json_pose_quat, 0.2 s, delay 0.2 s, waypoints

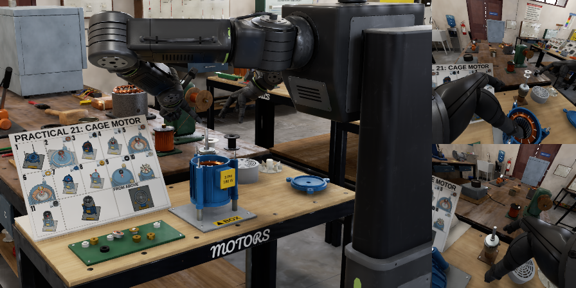R 605 -76 1012, 0 44 -90, 100 1 0, 81, tips 12 -10 103, 20 87 105, 5 89 105, -9 33 56, -18 33 51. L 485 156 1067, 7 -71 -70, -100 -10 0, 81, tips 12 10 103, 20 -88 105, 5 -89 105, -8 -33 56, -18 -32 50. Base. Camera -808 933 1412, 80 -54 -27, -56 -83 -1
{"right": {"position": [0.605, -0.076, 1.012], "rotation": [0.159, -0.685, -0.694, -0.159], "gripper": 0.081, "thumb": [0.012, -0.010, 0.103], "index": [0.020, 0.087, 0.105], "middle": [0.005, 0.089, 0.105], "ring": [-0.009, 0.033, 0.056], "little": [-0.018, 0.033, 0.051]}, "left": {"position": [0.485, 0.156, 1.067], "rotation": [0.258, 0.683, -0.621, 0.285], "gripper": 0.081, "thumb": [0.012, 0.010, 0.103], "index": [0.020, -0.088, 0.105], "middle": [0.005, -0.089, 0.105], "ring": [-0.008, -0.033, 0.056], "little": [-0.018, -0.032, 0.050]}, "base": [0.000, 0.000, 0.000]}

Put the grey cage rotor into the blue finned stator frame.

{"right": {"position": [0.663, -0.079, 0.981], "gripper": 0.078, "thumb": [0.012, -0.007, 0.104], "index": [0.020, 0.085, 0.105], "middle": [0.005, 0.085, 0.105], "ring": [-0.009, 0.034, 0.056], "little": [-0.017, 0.032, 0.051]}, "left": {"gripper": 0.051, "thumb": [0.012, -0.010, 0.105], "index": [0.020, -0.075, 0.105], "middle": [0.005, -0.070, 0.105], "little": [-0.018, -0.032, 0.052]}}
